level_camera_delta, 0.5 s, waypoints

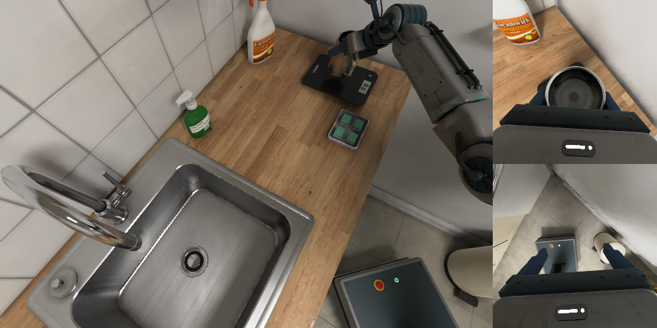R 800 584 307, 0 100 0, 97 0 23, 110. L 283 493 624, -22 77 60, 94 0 35, 79. Camera 1524, -3 90 44, 100 3 0

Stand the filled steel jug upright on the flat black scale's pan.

R500500499500500500500 L501501501500500500490
